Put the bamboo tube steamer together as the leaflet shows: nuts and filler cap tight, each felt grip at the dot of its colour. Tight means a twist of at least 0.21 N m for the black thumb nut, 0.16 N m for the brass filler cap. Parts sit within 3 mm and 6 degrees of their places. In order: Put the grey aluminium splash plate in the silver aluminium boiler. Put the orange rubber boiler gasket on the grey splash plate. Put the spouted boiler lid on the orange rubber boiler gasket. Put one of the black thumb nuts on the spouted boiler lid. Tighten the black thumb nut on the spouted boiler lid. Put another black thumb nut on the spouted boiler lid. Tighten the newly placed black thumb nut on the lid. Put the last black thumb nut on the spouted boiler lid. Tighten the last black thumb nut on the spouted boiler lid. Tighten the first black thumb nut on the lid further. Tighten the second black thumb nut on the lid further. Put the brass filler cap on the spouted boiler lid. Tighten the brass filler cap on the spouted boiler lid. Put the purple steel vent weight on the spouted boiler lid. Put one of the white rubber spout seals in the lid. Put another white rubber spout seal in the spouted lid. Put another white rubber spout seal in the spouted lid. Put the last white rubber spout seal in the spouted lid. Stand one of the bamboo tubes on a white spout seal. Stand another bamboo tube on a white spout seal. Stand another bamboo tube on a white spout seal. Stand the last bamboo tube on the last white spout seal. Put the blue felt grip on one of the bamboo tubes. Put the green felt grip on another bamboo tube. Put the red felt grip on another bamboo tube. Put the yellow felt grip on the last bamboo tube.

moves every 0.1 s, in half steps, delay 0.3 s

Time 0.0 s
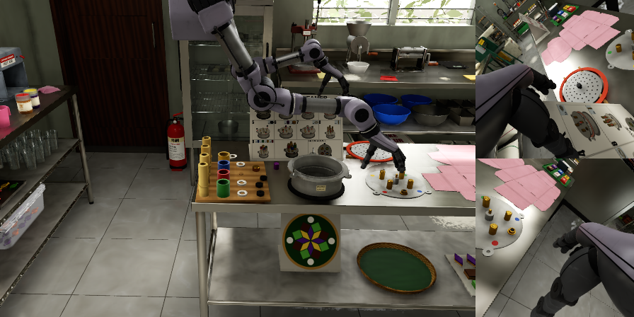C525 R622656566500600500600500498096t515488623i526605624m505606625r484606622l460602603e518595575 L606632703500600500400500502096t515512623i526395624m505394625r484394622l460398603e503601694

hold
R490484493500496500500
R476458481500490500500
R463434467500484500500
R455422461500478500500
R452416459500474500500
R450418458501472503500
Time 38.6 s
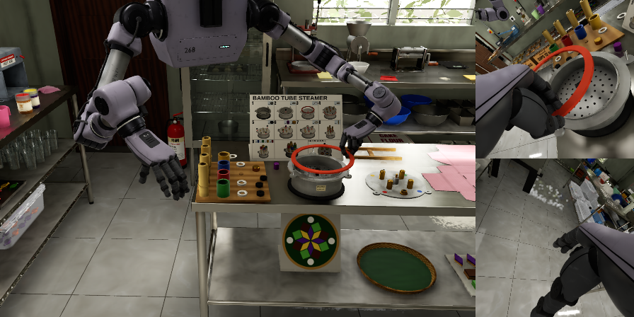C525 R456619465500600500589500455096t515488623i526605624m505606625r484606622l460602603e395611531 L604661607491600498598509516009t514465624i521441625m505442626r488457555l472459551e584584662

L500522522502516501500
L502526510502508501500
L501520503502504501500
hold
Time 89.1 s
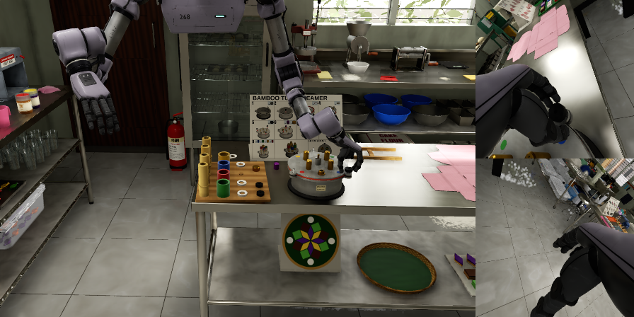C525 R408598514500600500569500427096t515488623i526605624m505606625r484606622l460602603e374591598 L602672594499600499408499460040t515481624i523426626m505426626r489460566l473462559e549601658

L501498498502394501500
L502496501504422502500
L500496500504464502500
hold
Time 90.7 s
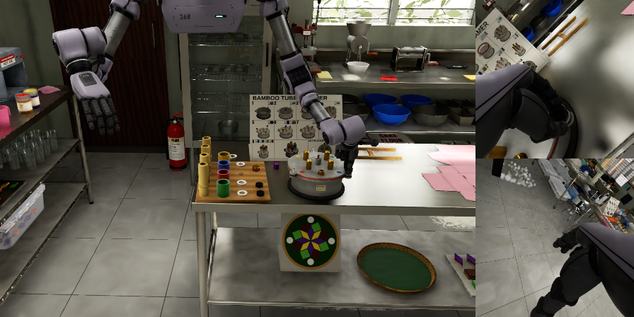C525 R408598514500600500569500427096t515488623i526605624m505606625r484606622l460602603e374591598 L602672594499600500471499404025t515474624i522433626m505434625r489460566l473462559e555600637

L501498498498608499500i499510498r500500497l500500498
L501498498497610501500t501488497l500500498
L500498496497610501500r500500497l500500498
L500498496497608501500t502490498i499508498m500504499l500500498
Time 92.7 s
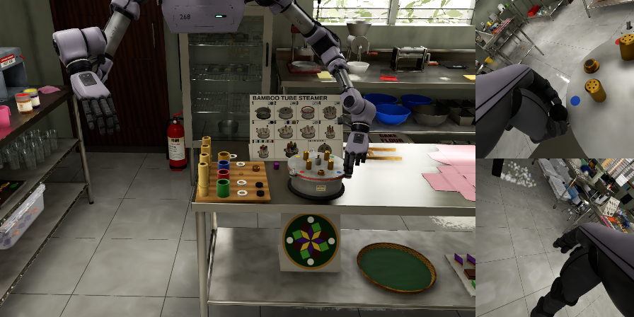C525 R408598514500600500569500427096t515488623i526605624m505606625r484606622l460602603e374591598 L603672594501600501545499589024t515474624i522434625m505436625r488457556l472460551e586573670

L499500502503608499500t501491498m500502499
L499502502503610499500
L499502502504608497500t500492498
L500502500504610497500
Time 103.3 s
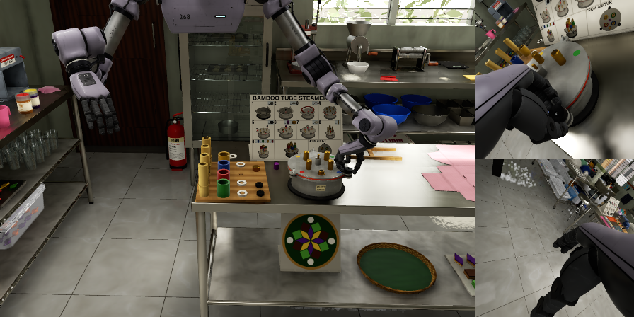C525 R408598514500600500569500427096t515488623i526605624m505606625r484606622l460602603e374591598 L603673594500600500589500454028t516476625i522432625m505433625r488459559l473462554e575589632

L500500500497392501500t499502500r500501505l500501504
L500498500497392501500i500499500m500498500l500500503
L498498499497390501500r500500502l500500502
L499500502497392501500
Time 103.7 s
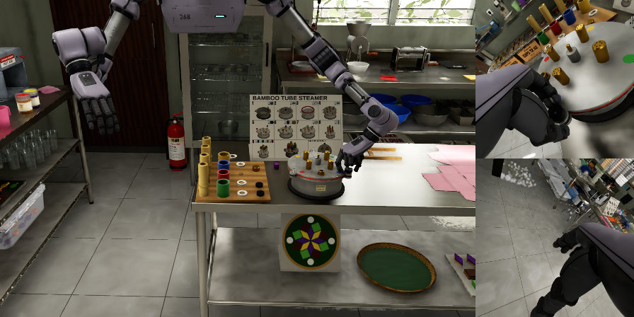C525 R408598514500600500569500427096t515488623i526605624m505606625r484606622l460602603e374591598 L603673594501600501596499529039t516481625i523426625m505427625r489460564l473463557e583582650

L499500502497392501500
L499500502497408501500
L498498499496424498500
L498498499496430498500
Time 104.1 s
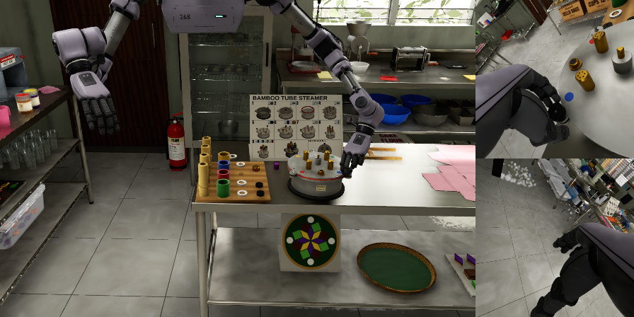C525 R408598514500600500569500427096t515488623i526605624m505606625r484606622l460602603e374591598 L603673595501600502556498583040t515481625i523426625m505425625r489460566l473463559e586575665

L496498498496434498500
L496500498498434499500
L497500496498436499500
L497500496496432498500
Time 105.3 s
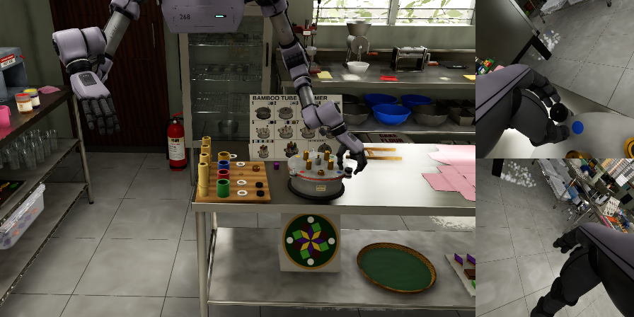C525 R408598514500600500569500427096t515488623i526605624m505606625r484606622l460602603e374591598 L603672595499600500410499544040t515481625i523426625m505425625r489460566l473463559e558591678

L499498497503392499500
L499500497503392499500
L499500497503390499500
L499498497502390501500
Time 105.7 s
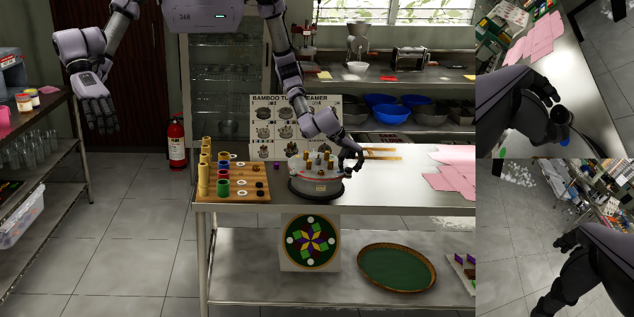C525 R408598514500600500569500427096t515488623i526605624m505606625r484606622l460602603e374591598 L603673595499600499409499458040t515481625i523426625m505425625r489460566l473463559e550601658

L499498497502390501500
L501496498502392501500
L500496500504428502500
L500496500504468502500
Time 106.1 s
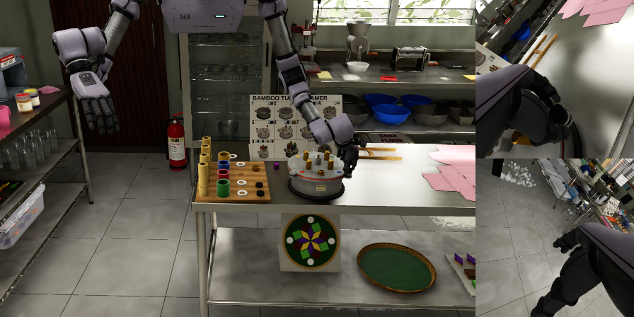C525 R408598514500600500569500427096t515488623i526605624m505606625r484606622l460602603e374591598 L603673594500600498466498406040t515481625i523426625m505425625r489460566l473463559e554600638

hold
hold
hold
hold
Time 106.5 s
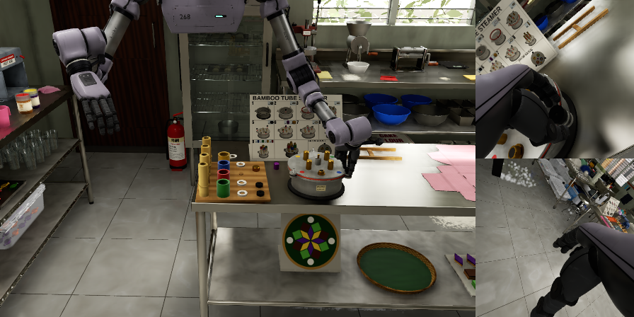C525 R408598514500600500569500427096t515488623i526605624m505606625r484606622l460602603e374591598 L603672594500600500498500400040t515481625i523426625m505425625r489460566l473463559e559598632

hold
L503500499
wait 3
L500500500500502500500t500496500i500503500m500502500
L500500500500504500500t500494500i500505500m500506500
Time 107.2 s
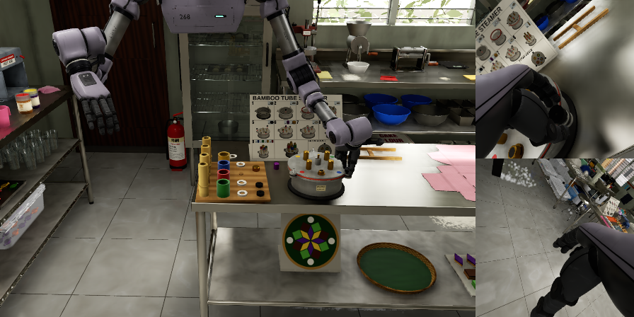C525 R408598514500600500569500427096t515488623i526605624m505606625r484606622l460602603e374591598 L603672594500600500497500400040t515481625i523426625m505425625r489460566l473463559e559598632

L500502500500506500500t500494500m500509500
L500502500500512500500t500495500i500505500m500504500
L500500500500546500500t500495500i500505500m500504500
L499500502498584499500t500494498i500503499m500501499
L496502503500606500500t501486496i500505498m500505498r500500497l500500498
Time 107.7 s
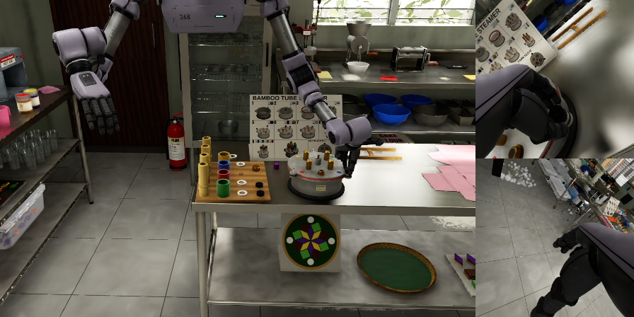C525 R408598514500600500569500427096t515488623i526605624m505606625r484606622l460602603e374591598 L603672594500600500494500400029t515475625i522430625m505432625r489460566l473463559e558598632

L498502504501608498500t501483494i500506498m500507497
L501500503501608498500t501482495r500500497l500500497
L500500504498610499500t501481494i499507498m500507497r500500497
L502500505498608499500l500500498
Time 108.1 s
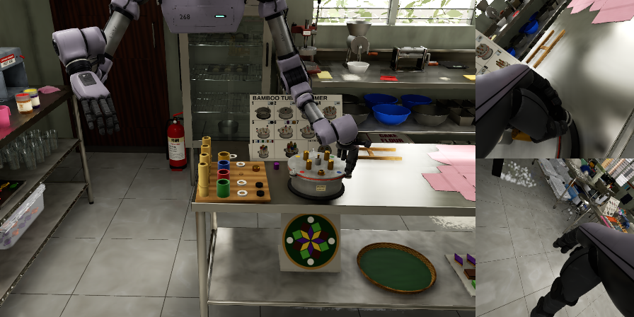C525 R408598514500600500569500427096t515488623i526605624m505606625r484606622l460602603e374591598 L603672594499600500439499420023t516472624i522434624m505434624r489460564l473463558e551602646

L503498506498606499500t500480494i499509498m500508498r500500497l500500498
L504498505500608500500i499508498r500499497l500500498
L504498505500610500500t500481494l500499498
L503500504498608499500t500482495i500507498m500506498r500499497l500499498
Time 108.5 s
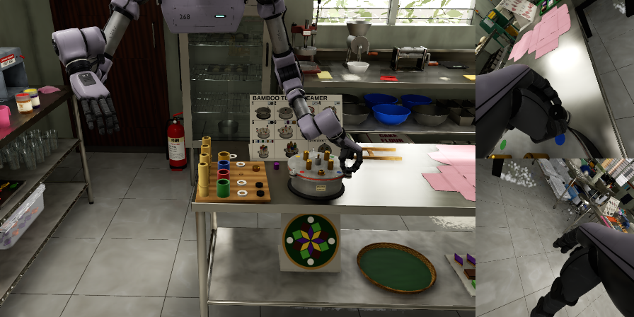C525 R408598514500600500569500427096t515488623i526605624m505606625r484606622l460602603e374591598 L603672594499600500401499486022t516472624i522435624m505435624r489460561l473463556e551598666

L503500504498608499500t500484495i500506498m500505498r500499498l500499498
L504498505497596501500t499486496i500505499l500499498
L505498503499586502500t499487497m500504499r500499499
L505500503500578500500t499488497l500499499
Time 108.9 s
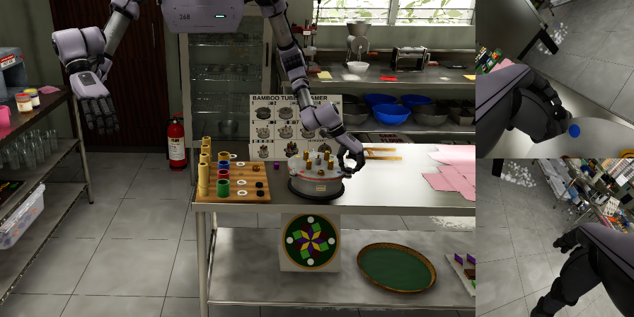C525 R408598514500600500569500427096t515488623i526605624m505606625r484606622l460602603e374591598 L602672594500600501420499560022t516472624i522435625m505435624r488458557l473462553e560589680

L506500501500572500500l500499499
L506500501500568500500t499489497
L506500501500566500500
L505500503502566501500i500505499
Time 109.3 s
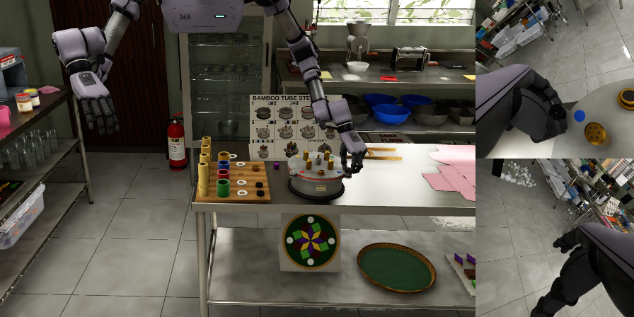C525 R408598514500600500569500427096t515488623i526605624m505606625r484606622l460602603e374591598 L602672594500600501463499593022t516472624i522434625m505434625r488457556l472461551e569582681

L506500501502568501500t498490498m500504499
L504500500502570501500
L504500500501582503500
L504500500501596503500
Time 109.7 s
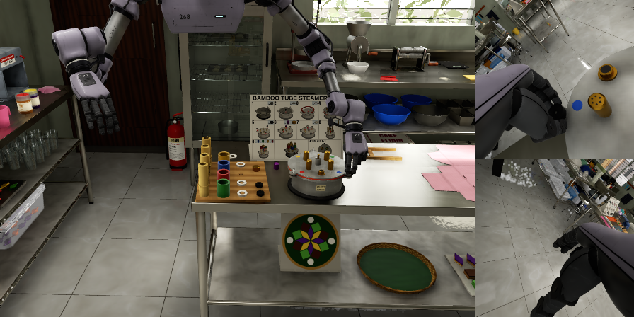C525 R408598514500600500569500427096t515488623i526605624m505606625r484606622l460602603e374591598 L603673594501600501516499599022t516471624i522434625m505434625r488457556l472460551e583574675

L503498499499606502500t498492498
L503500499500610500500t498493498
L503500499502610501500t499494498m500504498
L501500498502610501500i500505498
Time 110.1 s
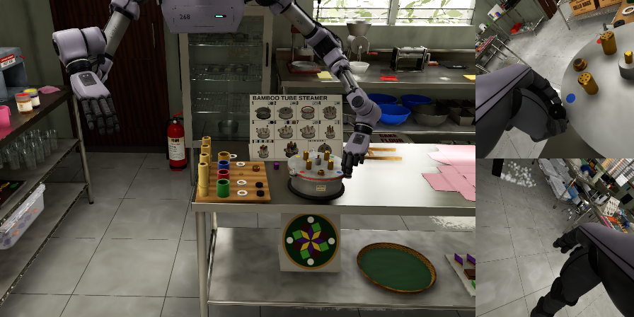C525 R408598514500600500569500427096t515488623i526605624m505606625r484606622l460602603e374591598 L603672594501600500570499571023t515471624i522433625m505434625r488457556l472460551e586577661

L501500498502608501500
L501498498503608499500t500491498i500505499m500505499
L501498498503608499500t501487497i500507499m500507498
L500498500503608499500t501485496i499508498m500508497
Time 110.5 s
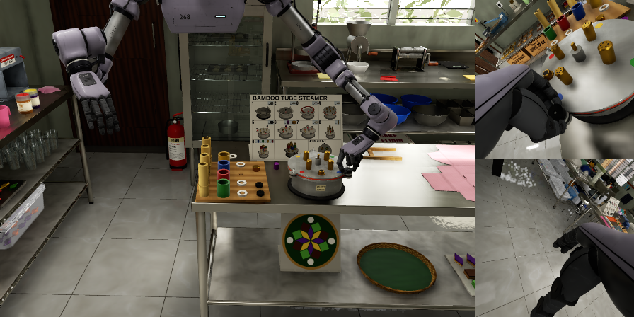C525 R408598514500600500569500427096t515488623i526605624m505606625r484606622l460602603e374591598 L603673594500600498600500501023t514472624i522434625m505433625r488457556l472460551e580585640

L498498499503574499500t502486496
L498498499504532497500
Lt501487497i500506499m500506499
Lt501488497
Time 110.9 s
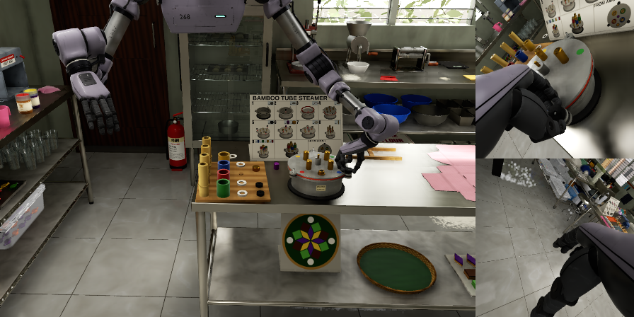C525 R408598514500600500569500427096t515488623i526605624m505606625r484606622l460602603e374591598 L603672594500600498578499438022t514472624i522434625m505434625r488457556l472460551e573590630

hold
Lt501490498i500505499m500505498
L500500500t500494499i500503499m500503499
L500502500500498500500t500499500i500501500m500501500
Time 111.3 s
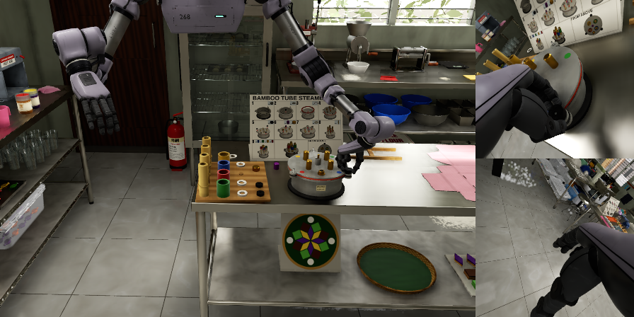C525 R408598514500600500569500427096t515488623i526605624m505606625r484606622l460602603e374591598 L603672594500600500569499427023t515472624i522435625m505434625r488457556l472460551e570591628

L498502499500494500500t500500499i500499500m500499500
L500502500500494500500t500500499
L500502500499480502500t500501500i500499500m500499500
L500500500500442500500i500499500m500498500
L502500501500408500500t500504500i500495500m500496500
L502500501500394500500t500507500i501492500m500493500r500502504l500501503
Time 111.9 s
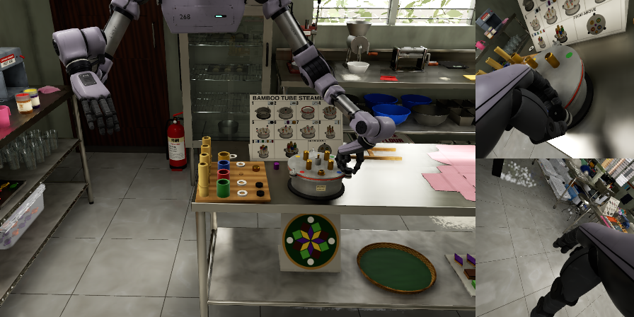C525 R408598514500600500569500427096t515488623i526605624m505606625r484606622l460602603e374591598 L603673594500600500574500433026t515474624i522433625m505433625r488457556l472460551e571590628

L502500501497392501500t500506500i501494500m500494500r500501505l500501504
L500500500497392501500m500495500r500501505l500501504
L500500500497392501500i500499500m500497500r500501506l500501505
L498500499497390501500t501500500r500501505l500501504
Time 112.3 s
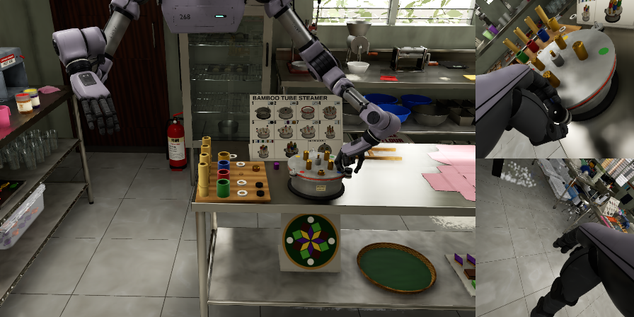C525 R408598514500600500569500427096t515488623i526605624m505606625r484606622l460602603e374591598 L603673594501600501599499488036t514479624i523427625m505428625r488459558l472461552e578587636

L499500502497392501500m500501500r500501504l500501504
L499500502497392501500m500501500
L501500503498398499500
L499500502498412499500
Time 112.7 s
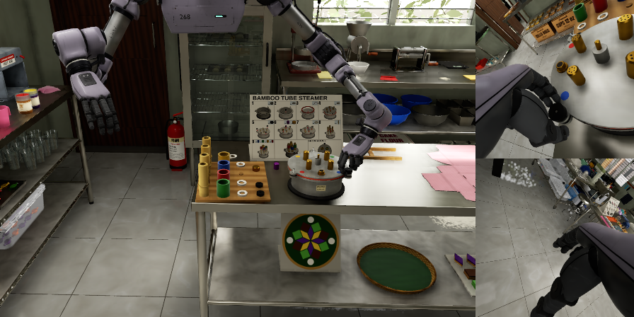C525 R408598514500600500569500427096t515488623i526605624m505606625r484606622l460602603e374591598 L603673594501600501573498569041t515481624i523426625m505425625r489460565l473462558e586577661

L496500498496428500500
L496500498496432498500
L498498499496434498500
L496498498496434498500
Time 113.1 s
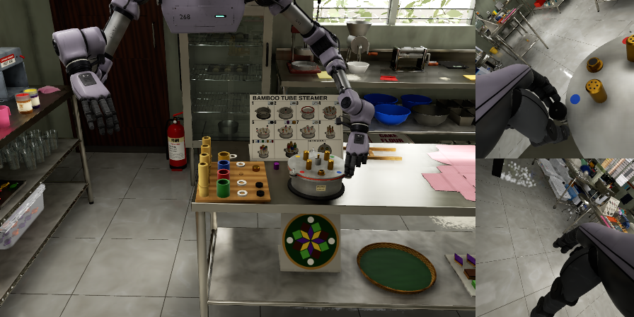C525 R408598514500600500569500427096t515488623i526605624m505606625r484606622l460602603e374591598 L603673594500600502523498597040t515481624i523426625m505425625r489460566l473462559e585573673

L496500498498434499500
L497500496499430497500
L499502497499422497500
L499502497499414497500
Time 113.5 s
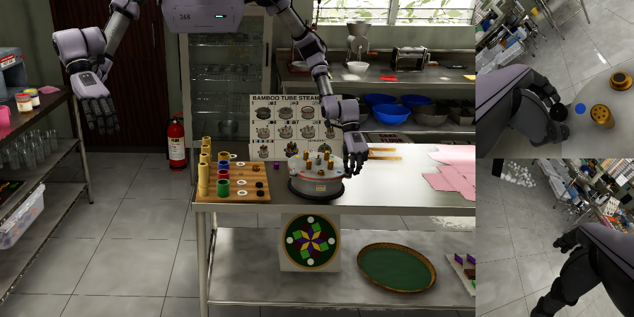C525 R408598514500600500569500427096t515488623i526605624m505606625r484606622l460602603e374591598 L603672594499600501476499597040t515481624i523426625m505425625r489460566l473462559e574579680

L501500498499404497500
L501498498499398497500
L500498500501392498500
L498498499501392498500
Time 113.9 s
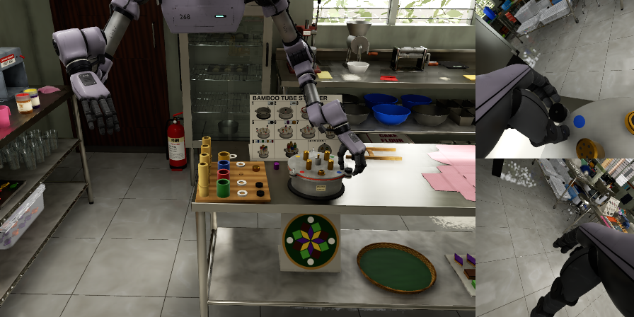C525 R408598514500600500569500427096t515488623i526605624m505606625r484606622l460602603e374591598 L603673594499600500421499561040t515481624i523426625m505425625r489460566l473462559e560589679

L499498497501392498500
L500500500503390499500
L500500500503392499500
L498498499503392499500
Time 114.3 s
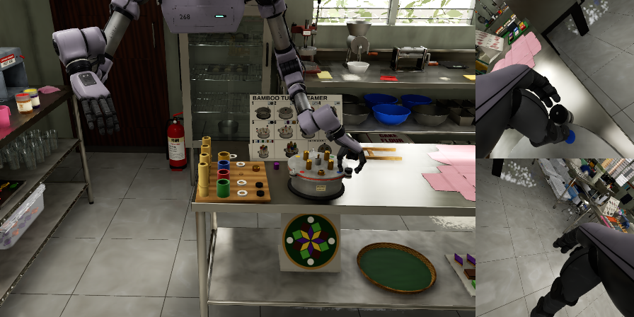C525 R408598514500600500569500427096t515488623i526605624m505606625r484606622l460602603e374591598 L603673594499600499400499498040t515481624i523426625m505425625r489460566l473462559e552597670

L498498499503392499500
L501498498504392502500
L501498498504392502500
L500498500504406502500
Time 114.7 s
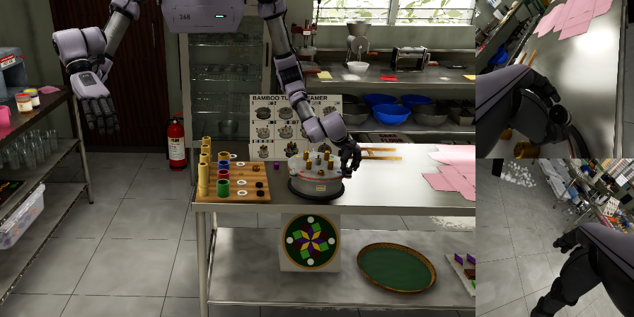C525 R408598514500600500569500427096t515488623i526605624m505606625r484606622l460602603e374591598 L603673594500600498439499421040t515481624i523426625m505425625r489460566l473462559e551602645

L498498499502442501500
hold
hold
hold
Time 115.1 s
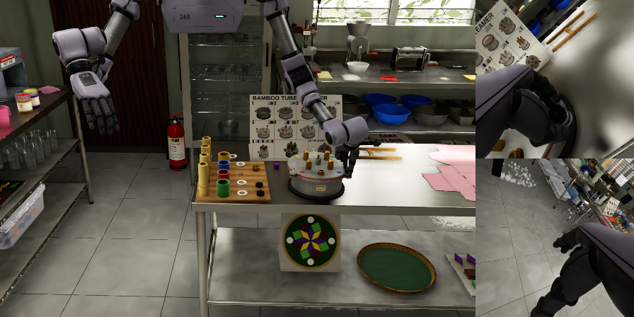C525 R408598514500600500569500427096t515488623i526605624m505606625r484606622l460602603e374591598 L603672594500600499496499400040t515481624i523426625m505425625r489460566l473462559e558598632

L503500499500502500500t500498500i500502500m500502500
L503500499500504500500t500495500i500505500m500505500
L500500500500506500500m500505500
L498500499500514500500t500496500i500505500m500505500
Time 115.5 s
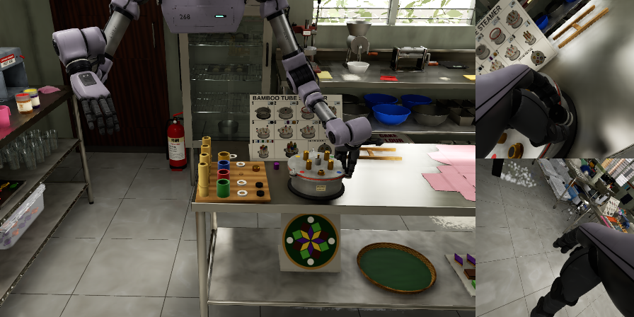C525 R408598514500600500569500427096t515488623i526605624m505606625r484606622l460602603e374591598 L603673594500600499497499400040t515481624i523426625m505426625r489460566l473462559e559598632

L498500499500548500500t500496500i500505500m500505500
L500502500500584500500t500496500m500504500
L499502502500604500500t500496500i500503500m500503500
L499500502501606498500t500496499i500502499m500502499
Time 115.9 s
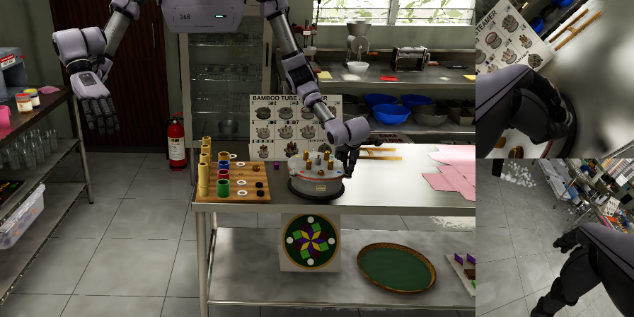C525 R408598514500600500569500427096t515488623i526605624m505606625r484606622l460602603e374591598 L603672594500600499488499401030t515476624i522431625m505431625r489460566l473462559e558598633

L499500502499606497500t500488497i500506498m500505498r500500497l500500498
L499500502498608499500t500484495i499507498m500506497
L501500503498610499500t500486496m500505498r500500497l500500497
L501498503498610499500t500486496i499507498m500506498r500500497
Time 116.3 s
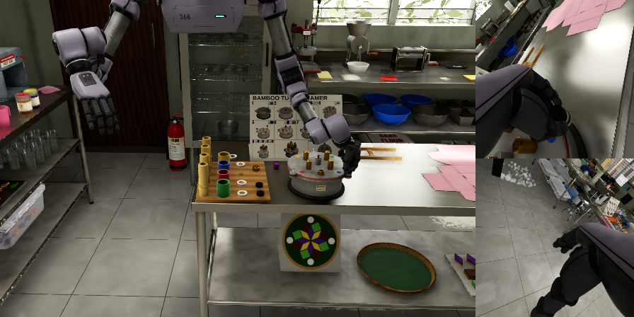C525 R408598514500600500569500427096t515488623i526605624m505606625r484606622l460602603e374591598 L603673594499600500419500441024t516473624i522435625m505435625r489460565l473462559e550602651

L502498501498610499500l500500498
L504498502500608500500r500500497l500500498
L503498504500610500500r500499497l500500498
L503498504497606501500i500506499l500500498
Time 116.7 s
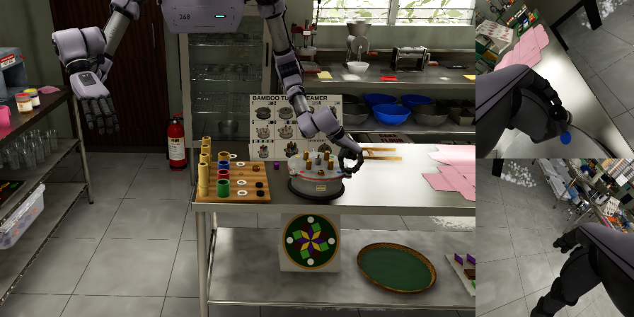C525 R408598514500600500569500427096t515488623i526605624m505606625r484606622l460602603e374591598 L603673594499600500400499505022t516472624i522435625m505435625r489460562l473462556e550599666

L503498504497596501500t500487497m500505499r500499497l500499498
L503498504497586501500r500499498l500499498
L504498502500580500500t499489497l500499498
L504500502500572500500t499490497m500505498r500499499
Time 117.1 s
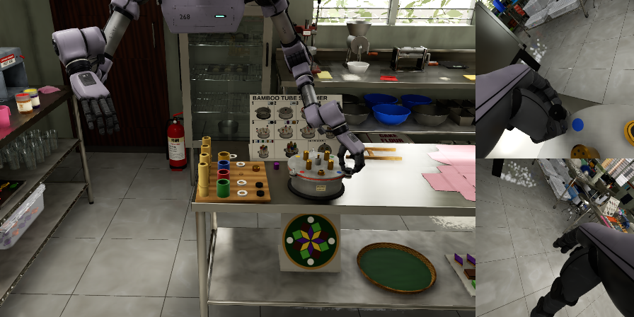C525 R408598514500600500569500427096t515488623i526605624m505606625r484606622l460602603e374591598 L603673594500600501432499573022t516472624i522435625m505435625r488459558l473462554e561589680

L504500502500568500500t499492498i500505499m500504499r500499499l500499499
L505500503502566501500t499493498m500503499
L504500502502566501500l500499499
L504500502501566503500
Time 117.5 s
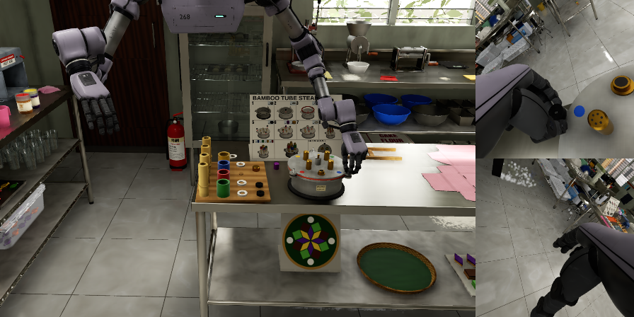C525 R408598514500600500569500427096t515488623i526605624m505606625r484606622l460602603e374591598 L603673594501600500481500598022t516472624i522434625m505435625r488458556l473461552e572581681

L504500502501570503500
L502498501502582501500t498492498i500506498m500504498
L502498501502598501500t498491498i500507498m500505498
L502498501501606503500
